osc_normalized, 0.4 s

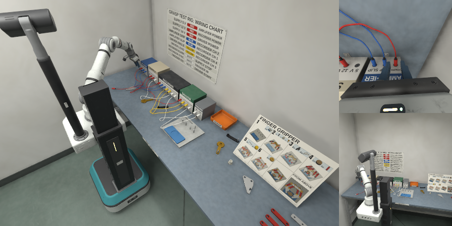R 532 -583 97, 4 -35 -94, 99 11 0, 28. Base. Camera -1016 149 1015, 59 -43 -68, -58 -81 1

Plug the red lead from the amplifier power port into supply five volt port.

[-0.070, 0.232, 0.189, 0.002, 0.013, 0.726, 0.50, 0.000, 0.000, 0.000]
